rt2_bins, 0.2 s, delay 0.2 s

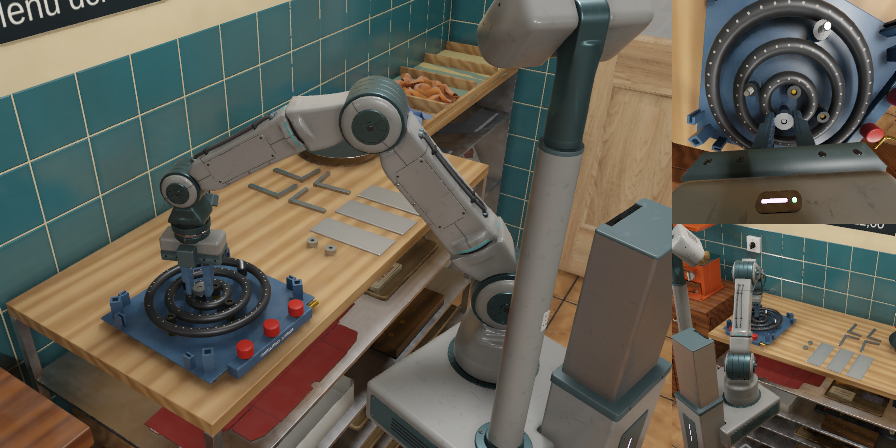R 485 354 76, 0 0 -100, -77 -64 0, 26. Base. Camera -450 825 845, 64 -56 -53, -65 -76 0

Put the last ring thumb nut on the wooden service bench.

0 128 128 128 128 128 217 207 128 128 128
